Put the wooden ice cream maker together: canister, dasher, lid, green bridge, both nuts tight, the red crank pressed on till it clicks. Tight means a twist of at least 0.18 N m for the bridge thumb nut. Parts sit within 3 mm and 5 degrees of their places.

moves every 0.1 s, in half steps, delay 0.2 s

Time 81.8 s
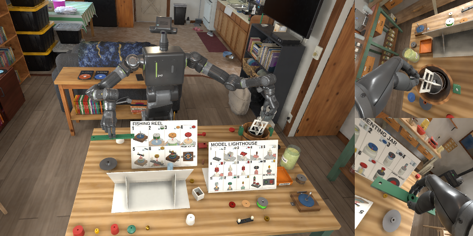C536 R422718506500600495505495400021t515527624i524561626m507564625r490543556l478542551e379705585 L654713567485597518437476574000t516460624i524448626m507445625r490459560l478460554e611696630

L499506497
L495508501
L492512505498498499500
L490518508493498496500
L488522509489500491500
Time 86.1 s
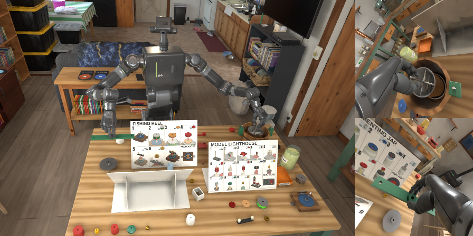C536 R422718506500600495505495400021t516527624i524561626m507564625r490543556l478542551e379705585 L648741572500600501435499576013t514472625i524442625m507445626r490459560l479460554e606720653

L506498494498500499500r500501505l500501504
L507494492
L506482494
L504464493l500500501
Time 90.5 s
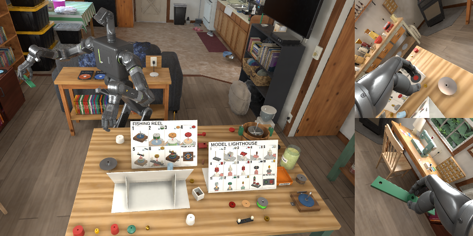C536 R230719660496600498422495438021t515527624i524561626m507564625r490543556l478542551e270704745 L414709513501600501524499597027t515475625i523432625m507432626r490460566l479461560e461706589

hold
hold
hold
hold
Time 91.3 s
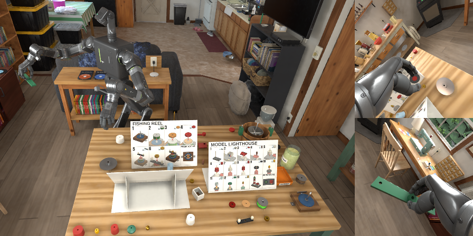C536 R230719662496600497422495438021t515527624i524561626m507564625r490543556l478542551e270704748 L414708515500600500525500597027t515475625i523432625m507432626r490460566l479461560e458705589

hold
L498510503t500502500i500497500m500498500
L497526505500498500500t500505500i500495500m500495500
L495554509497496501500
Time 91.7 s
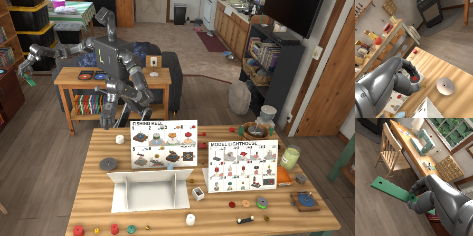C536 R230719662496600498422495438021t515527624i524561626m507564625r490543556l478542551e270704748 L414709514500600500525500597027t515475625i523432625m507432626r490460566l479461560e458705589

L492578509497494501500
L488598512497492501500
L487606511497492501500
L487610511497492501500
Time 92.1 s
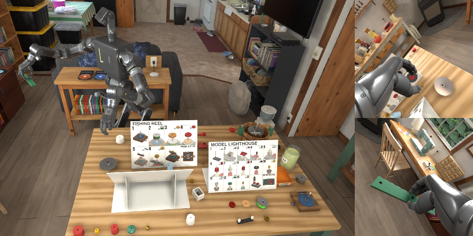C536 R230719662496600498422495438021t515527624i524561626m507564625r490543556l478542551e270704748 L412720515500600499522501598037t515479625i523427626m507427626r490460566l479461560e459711592

L487610511497492501500
L487608513497492501500
L487610513497492501500
L487610513497492501500
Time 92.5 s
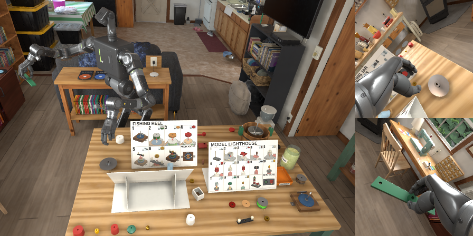C536 R230719662496600498422495438021t515527624i524561626m507564625r490543556l478542551e270704748 L410741517500600498517502599037t515480625i523427626m507427626r490460566l479461560e459720599

L487610511497492501500
L487602511497492501500
L489592510497492501500
L490572508
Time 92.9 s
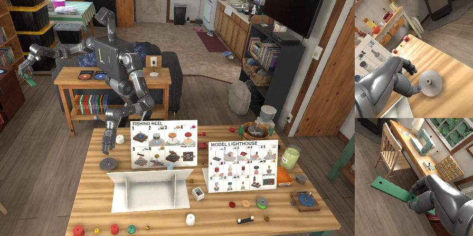C536 R230719662496600497422495438021t515527624i524561626m507564625r490543556l478542551e270704748 L407762519499600496511504599037t515480625i523427626m507427626r490460566l479461560e457729607

L495548504498496499500
L498522503
hold
hold
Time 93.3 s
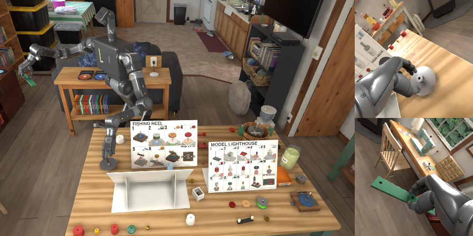C536 R230719662496600497422495438021t515527624i524561626m507564625r490543556l478542551e270704748 L405775520500600495508505600037t515480625i523427626m507427626r490460566l479461560e453734611

L502498501
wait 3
L503496502
L504492505
hold
hold
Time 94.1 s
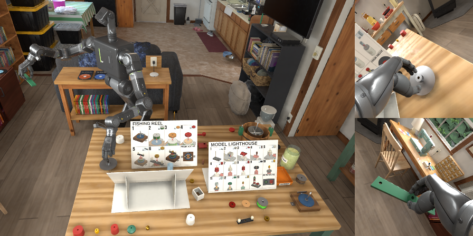C536 R230719662496600498422495438021t515527624i524561626m507564625r490543556l478542551e270704748 L405776520500600495508505600037t515480625i523427626m507427626r490460566l479461560e453734611

hold
L501504494
L501512487499500502500
L500522481
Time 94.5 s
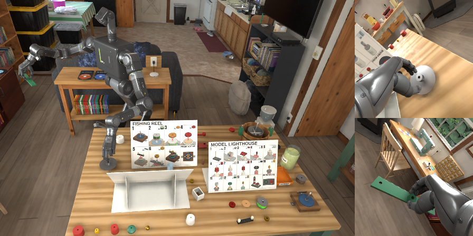C536 R230719662496600497422495438021t515527624i524561626m507564625r490543556l478542551e270704748 L406775521500600495508505600037t515480625i523427626m507427626r490460566l479461560e454734612

L500530481
L499532486
L500530493
L501524498498500499500
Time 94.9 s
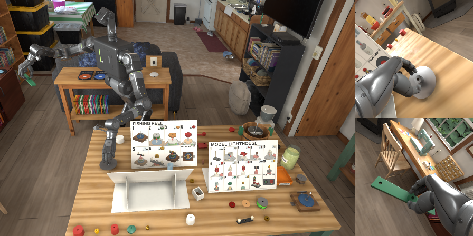C536 R230719662496600497422495438021t515527624i524561626m507564625r490543556l478542551e270704748 L405780517499600495508505600037t515480625i523427626m507427626r490460566l479461560e452734611

L502516501
hold
hold
hold
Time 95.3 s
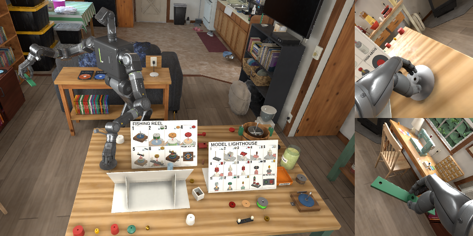C536 R230719662496600498422495438021t515527624i524561626m507564625r490543556l478542551e270704748 L405784517500600495508506600037t515480625i523427626m507427626r490460566l479461560e450735611

Lt500493500i500505500m500506500
L502500501499502502500
Lt500493500i500505500m500506500
L502500501500500500500t500494500i500505500m500506500
Lt500495500i500505500m500506500
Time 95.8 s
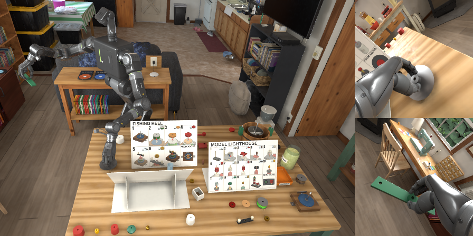C536 R230719662496600497422495438021t515527624i524561626m507564625r490543556l478542551e270704748 L405784517499600494508506599027t515474625i523432626m507432626r490460566l479461560e450735611

Lt500500499i500506500m500507500
Lt500495498i500502499m499503498
L502500501t501488497i500504499m499505497r500500498l500499498
Lt501480495i499506498m499507496r500500497l501500497
Lt502480495i499507498m500508497l501500497
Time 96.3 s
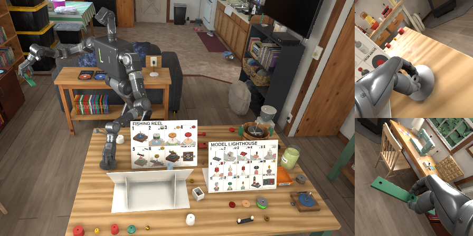C536 R230719662496600497422495438021t515527624i524561626m507564625r490543556l478542551e270704748 L405785517499600494508506600022t515474625i524436626m507437626r490460566l479461560e450735611

Li499509497r500500497l501499497
Lr500500497l501500498
L501496498i498509497l500500498
Rt503517496m499491497 L501490498t501482494r500500497l500500498
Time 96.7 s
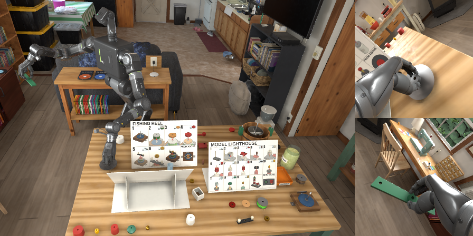C536 R230719662496600497422495438021t515527624i524561626m507564625r490543556l478542551e270704748 L406785517499600494508506600019t515471624i524436626m506437626r491460563l479461556e450735611

L500478500
L502460501r499499497l500499498
L502438501
L502416501
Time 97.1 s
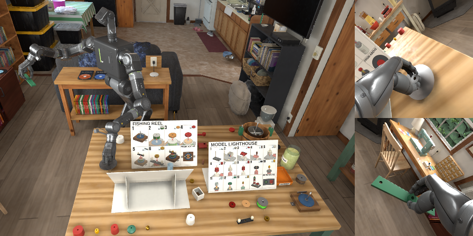C536 R230719662496600498422495438021t516527624i524561626m506563625r490543556l478542551e270704748 L405783517500600495508505600019t515470624i524436625m506437626r491460559l479460554e450735611

L502396501m500509496r500499499l500499499
L501384503
L502376501e515466467
Rt501518495 L502374501r500499499e511462462
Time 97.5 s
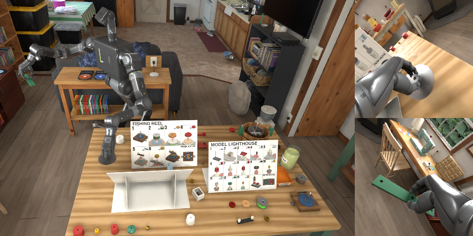C536 R230719662496600498422495438020t516527625i524561626m506563625r490543556l478542551e270704748 L405770517499600494508506600019t515470624i524436625m506437626r490459557l479459552e453732608

L502374501
L502372501
L502374501
L502374501
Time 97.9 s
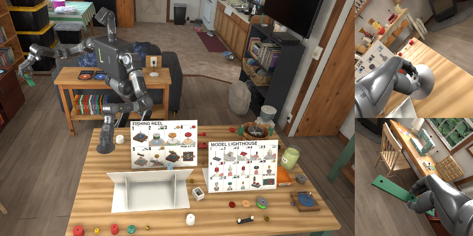C536 R230719662496600498422495438020t516527624i524561626m506563626r490543556l478542551e270704748 L406747517499600494508506600019t515471624i524436625m507437625r490458556l478459551e455726602

L501374503
L502376504
L502378504
L502388504
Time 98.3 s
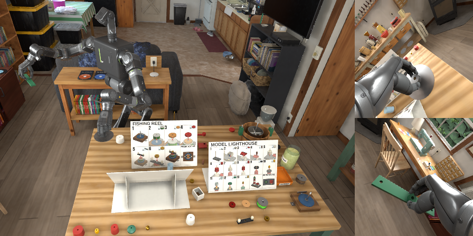C536 R230719662496600498422495438020t516527624i524561626m506563626r490543556l478542551e270704748 L406723517499600494508506600019t515471624i524436625m507437625r490458556l478459551e453717594

L502412501
L502440501
L502468501
Rt500518495
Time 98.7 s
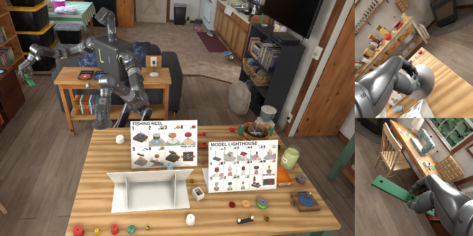C536 R230719662496600498422495438020t516527624i524561626m506563626r490543556l478542551e270704748 L406702517500600494508506600019t515471624i524436625m507437625r490458556l478459551e449707586

hold
hold
L501496503 B500501500
B498504502
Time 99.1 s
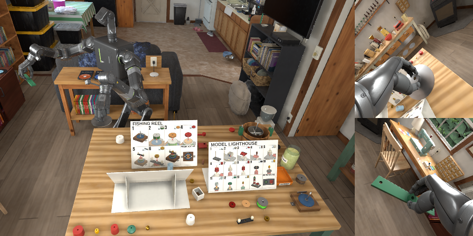C536 R230719662496600498422495438020t515527624i524561626m506564626r490543556l478542551e270704748 L406699517500600495508505600019t515471624i524436625m507437625r490458556l478459551e448705585

B497508504
B495513506
B493517508
B490522511
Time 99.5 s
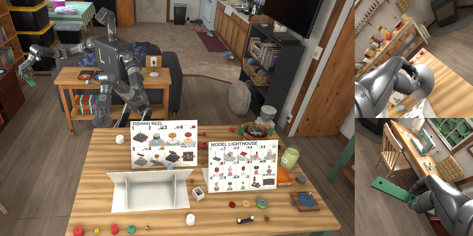C536 R231720661496600497422495438020t514527624i524561626m506564626r490543556l478542551e271704747 L408699517500600494508506600019t515471624i524436625m507437625r490458556l478459551e450705585

B489525513
B488530514
B486534516
B483539519
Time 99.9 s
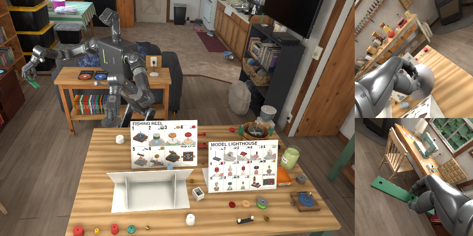C536 R241719654496600497424495436020t514527624i524561626m506564626r490543556l478542551e279704741 L422699515500600494505506600019t515471624i524436625m507437625r490458556l478459551e463705584

B481544523
B480546523
B480549523
B479552524
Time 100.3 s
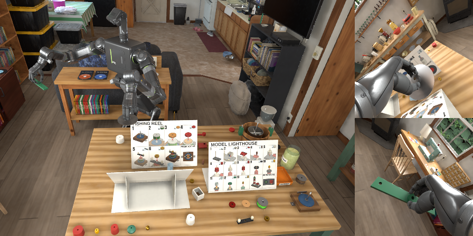C536 R258719646496600496427494432020t514527624i524561626m506564626r490543556l478542551e292705728 L446695517500600493500507600019t515471624i524436625m507437625r490458556l478459551e484705583

B477553525
B474555527
B473558529
Li499510497m499508497r500499499 B472562530
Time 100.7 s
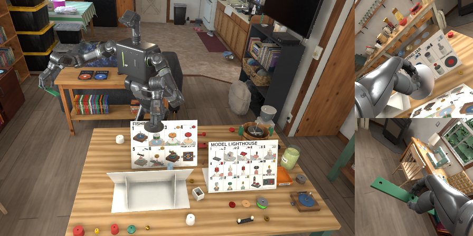C536 R286719625496600497432495427020t514527624i524561626m506564626r490543556l478542551e312705713 L483699510500600495492505600019t515471624i524436625m507437625r490458556l478459551e513705583

B472564531
B470567532
B470567533
B469568533
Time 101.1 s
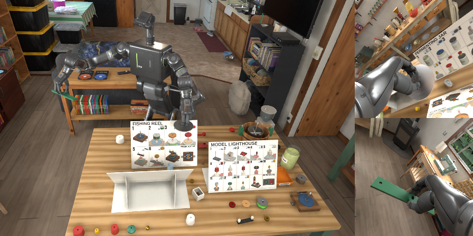C536 R319719611496600496439495421020t514527624i524561626m506564626r490543556l478542551e338705699 L525698513501600494484506598019t515471624i524436625m506437625r490457556l478459551e549705588

B469571536
Rt503517495m500491496 B469573538
B469571535
B470569533
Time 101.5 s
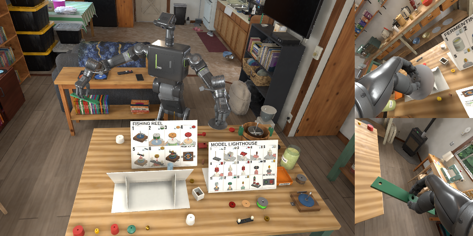C536 R360716599496600495447494415020t514527624i524561626m506564626r490543556l478542551e367705686 L575697522501600493474507596019t515470624i524436625m506437625r490457556l478459551e588705595

B470569533
R495498504 B469569533
B468570534
B468569533
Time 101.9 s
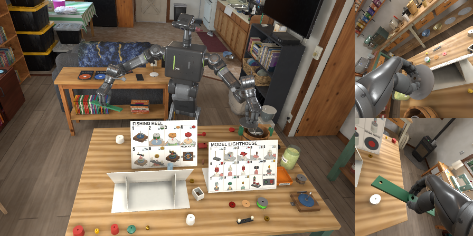C536 R399719584497600496456495410020t516527624i524561626m506563625r490543556l478542551e400705674 L619699529502600495465506593019t515470624i524436625m506437626r490457556l478459551e626705605

B469568533
B471566532
L496500491 B472565532
B472563531
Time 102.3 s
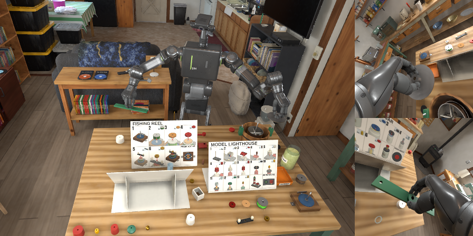C536 R441718580497600496465495407020t516527624i524561626m506563625r490543556l478542551e432705668 L666698546503600495456506590019t515470624i524436625m506437626r490457556l478459551e664705622

B473560529
R495500497 B474558528
B477556527
Rt501518495 L481484512 B478552525
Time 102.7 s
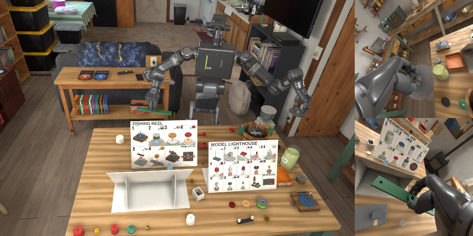C536 R479719576497600496473495404020t516527624i524561626m506563625r490543556l478542551e462705665 L706699563503600495448506585019t515470624i524436625m506437626r490457556l478459551e698705639

B478549524
R485502510 B479545523
Lt502483495i497511497m501508497 B481543521
R506502490 B484539519
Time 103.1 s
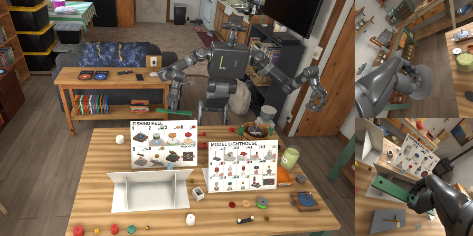C536 R510719577498600495480495402020t515527624i524561626m506563625r490543556l478542551e485704668 L738698581503600495442506581019t515470624i524436625m506437626r490457556l478459551e725705657

B486536517
B488531516
B490527513
B490523511
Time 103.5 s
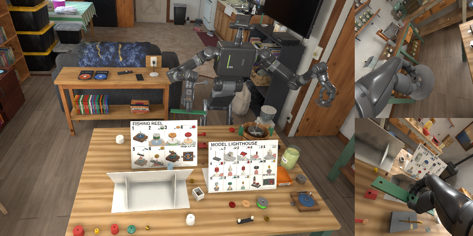C536 R534720578499600495486495401020t515527624i524561626m506563625r490543556l478542551e504704668 L761699595504600496437506578019t515471624i523436626m507437626r490457556l478459551e744705671

B491519509
B492515507
B495511505
B498506503
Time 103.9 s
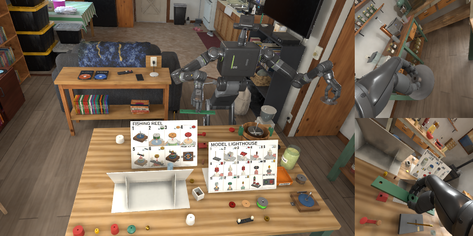C536 R548719581498600495489495401020t515527624i524561626m506563625r490543556l478542551e514704669 L775699605503600496435506575019t515471624i523436626m507437626r490457556l478459551e756705683

hold
hold
hold
hold
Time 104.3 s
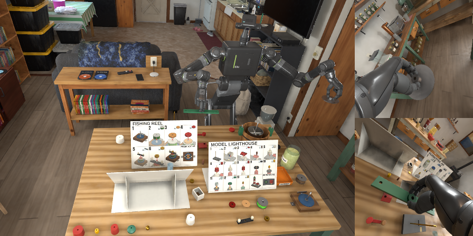C536 R552719581499600495490495401020t515527624i524561626m506563625r490543556l478542551e518704670 L779699608504600496434506575019t515471624i523436626m507437626r490457556l478459551e759705685

hold
hold
hold
hold
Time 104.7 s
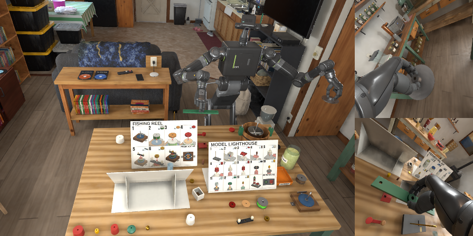C536 R552719581499600495490495401020t515527624i524561626m506563625r490543556l478542551e518704670 L778699608504600496434506575019t515471624i523436626m507437626r490457556l478459551e759705685

hold
L498496503
hold
hold
L487500499500504500500
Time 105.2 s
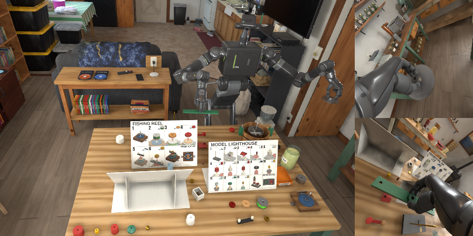C536 R552719581499600495490495401020t515527624i524561626m506563625r490543556l478542551e518704670 L778699607504600496434506575019t515471624i523436626m507437626r490457556l478459551e759705685

L469504493500508500500
L437508488500514500500
L413512482500518500500
L391514479500524500500
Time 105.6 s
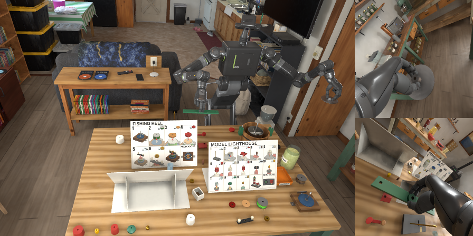C536 R552719581499600495490495401020t515527624i524561626m506563625r490543556l478542551e518704670 L776699607504600496436506576019t515471624i523436626m507437626r490457556l478459551e758706685

L383516476501526503500
L379516476501526503500
L379516476499526502500
L379516476500526500500m499507498
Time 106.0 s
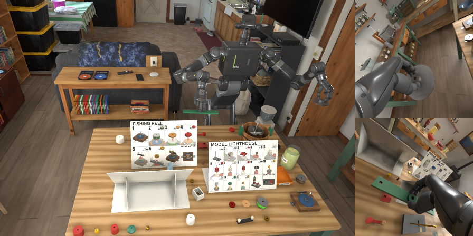C536 R552719581499600495490495401020t515527624i524561626m506563625r490543556l478542551e518704670 L757703603503600496447505585019t515471624i523436626m507437626r490457556l478459551e753710681

L382514475500524500500
Rt500518495m500491496 L383514473502524501500
L381516472501524503500
L380516474499524502500
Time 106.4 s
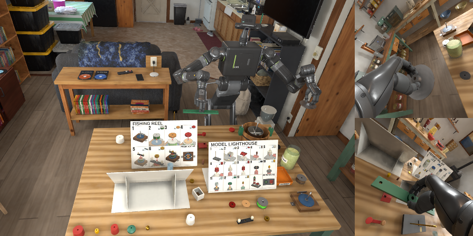C536 R552719581499600495490495401020t515527624i524561626m506563625r490543556l478542551e518704670 L734706597502600495462505592019t515471624i523436626m506437626r490457556l478459551e745714674

L381516472499522502500
L383516473500520500500
L384518472500520500500
L384518472500518500500
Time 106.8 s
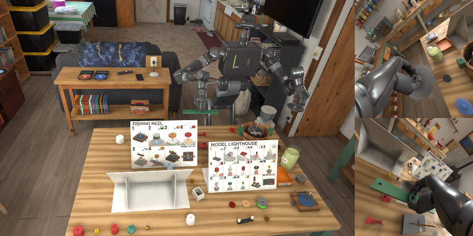C536 R552719581499600495490495401020t514527624i524561626m507564626r490543556l478542551e518704670 L711710592501600495476505597019t515471624i523436626m506437626r490457556l478459551e735717666

L383520469499518502500
Rt503518495 L383520469499518502500
L386520468500518500500e437494469
L387522467500516500500e452478467
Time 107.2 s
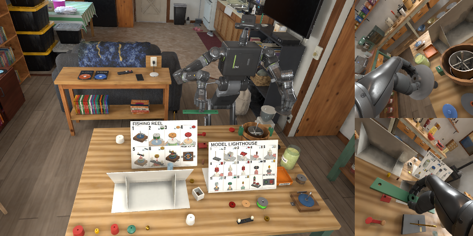C536 R552719581499600495490495401020t514527624i524561626m507564626r490543556l478542551e518704670 L689714586500600496488504599019t515471624i523436626m506437626r490457556l478459551e723717659

L386522464498516499500e471458464
L391524464497516501500e477448460
L400522465499514502500e464458467
L423518472499510502500e458476477
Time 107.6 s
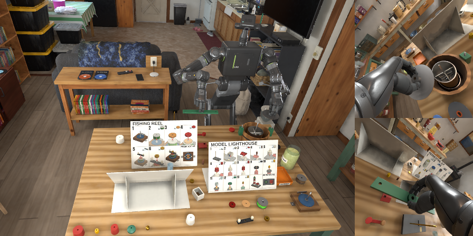C536 R552719581499600495490495401020t515527624i524561626m507564625r490543556l478542551e518704670 L666719579501600496500504600019t515471624i523436626m506437626r490457556l478459551e713714653

L447510480499506502500
L475504492
L494500499499502502500
hold
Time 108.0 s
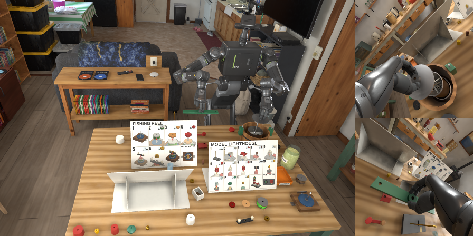C536 R552719581499600495490495401020t515527624i524561626m507564625r490543556l478542551e518704670 L650723573500600496507504600019t515471624i523436626m506437626r490457556l478459551e706708648

hold
hold
L501496503
hold
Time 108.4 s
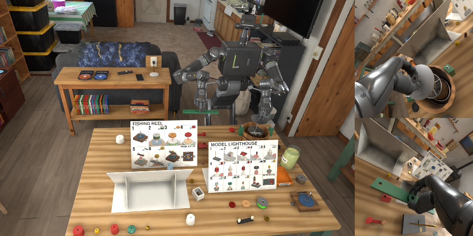C536 R552719581499600495490495401020t515527624i524561626m507564625r490543556l478542551e518704670 L649723572500600496508504600019t515471624i523436626m506437626r490457556l478459551e706708647

hold
L502494504
hold
hold
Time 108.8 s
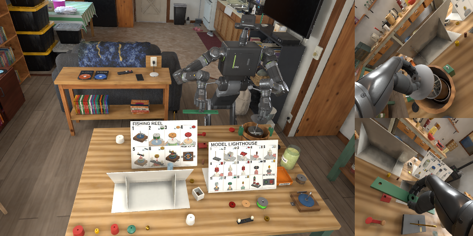C536 R552719581499600495490495401020t515527624i524561626m507564625r490543556l478542551e518704670 L649723572500600496508504600019t515471624i523436626m506437626r490457556l478459551e705708647

hold
L503502502498500499500
L503508502
L503520502
Rt503518495 L503528502498500499500
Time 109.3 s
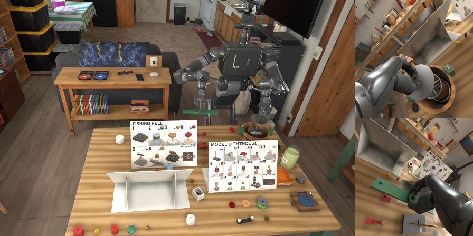C536 R552719581499600495490495401020t515527624i524561626m507564625r490543556l478542551e518704670 L649723572500600495508505600019t515471624i523436626m506437626r490457556l478459551e705708647

L503536502
L503538502
L503546502
L502556504t500483495i499511496m500508497
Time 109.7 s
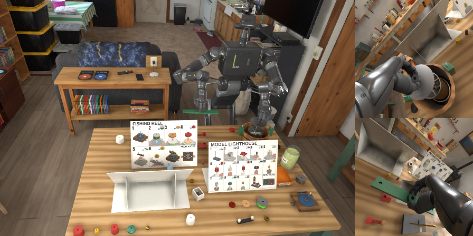C536 R552719581499600495490495401020t515527624i524561626m507564625r490543556l478542551e518704670 L649729572501600495508505600019t515471624i523436626m506437626r490457556l478459551e706710649

L501560503
L501556503
L501546503
L502534504
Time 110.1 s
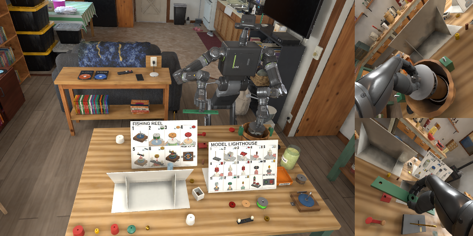C536 R552719581499600495490495401020t515527624i524561626m507564625r490543556l478542551e518704670 L649740572501600495508505600019t514471624i523437625m507437626r490457556l478459551e706715652

L503518502t503482495i499509497
L503510502
hold
hold
